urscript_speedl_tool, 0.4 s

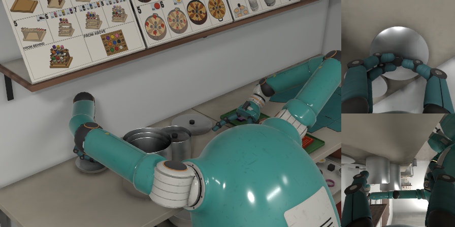R 234 1012 1730, -60 58 -55, 68 0 -74, 126, tips 0 -75 145, 12 74 147, -12 74 147. L -266 1088 1672, 7 100 -1, -99 7 13, 11, tips 0 15 130, 12 -15 131, -12 -10 131. Base. Camera 1110, 1 47 88, 100 -1 0

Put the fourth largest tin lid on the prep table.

speedl(in_tool([0.000, 0.000, 0.000, 0.00, 0.00, 0.00]), a=5) # right
rq_move(0) # right
set_thumb([0.000, 0.000, 0.000]) # right
set_index([0.000, 0.000, 0.000]) # right
set_middle([0.000, 0.000, 0.000]) # right
speedl(in_tool([0.002, 0.002, 0.016, 0.00, 0.00, 0.00]), a=5) # left
rq_move(255) # left
set_thumb([0.000, 0.000, 0.000]) # left
set_index([0.000, 0.000, 0.000]) # left
set_middle([0.000, 0.000, 0.000]) # left
set_base([0.000, 0.000, 0.000])
